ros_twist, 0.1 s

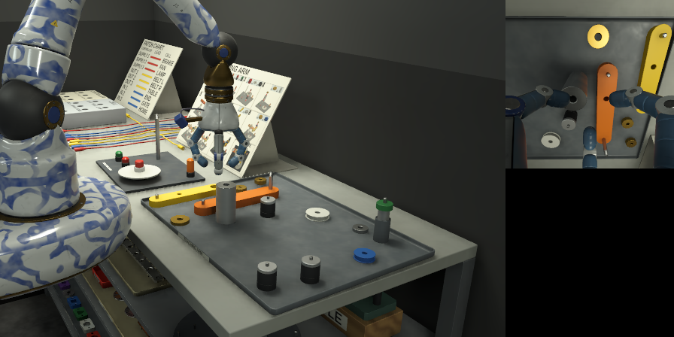R 436 46 121, 0 1 -100, 43 90 1, 53, tips 0 -35 135, 30 17 136, -30 18 136. Base. Camera -49 -956 499, 47 82 -32, 87 -49 3

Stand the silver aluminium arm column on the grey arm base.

twist: {linear: {x: 0.016, y: -0.068, z: -0.020}, angular: {x: 0.00, y: 0.00, z: 0.00}}
gripper: {position: 0.054}
thumb: {thumb_x: 0.000, thumb_y: 0.000, thumb_z: 0.000}
index: {index_x: 0.000, index_y: 0.000, index_z: 0.000}
middle: {middle_x: 0.000, middle_y: 0.000, middle_z: 0.000}
cmd_vel: {linear: {x: 0.000, y: 0.000}, angular: {z: 0.00}}
